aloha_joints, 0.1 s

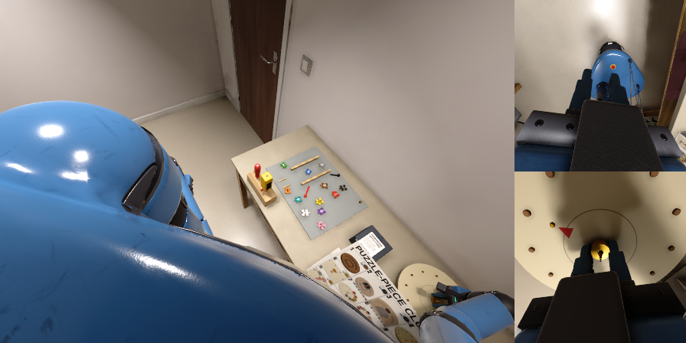R joints 50 30 44 0 -74 31, 407 -603 50, 0 0 -100, -99 -16 0, 26. L joints 62 -8 122 0 -113 -22, 219 472 195, 0 0 -100, 64 -77 0, 26. Torso joints 828. Base. Camera 88 36 938, 45 27 -85, 52 -86 0
[1.074, -0.144, 2.121, 0.001, -1.977, -0.378, 0.28, 0.869, 0.523, 0.769, -0.002, -1.297, 0.537, 0.28, 0.828, 0.000, 0.000, 0.000]

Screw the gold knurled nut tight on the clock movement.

[1.072, -0.145, 2.123, 0.000, -1.977, -0.376, 0.28, 0.868, 0.522, 0.768, -0.003, -1.287, 0.992, 0.24, 0.828, 0.000, 0.000, 0.000]
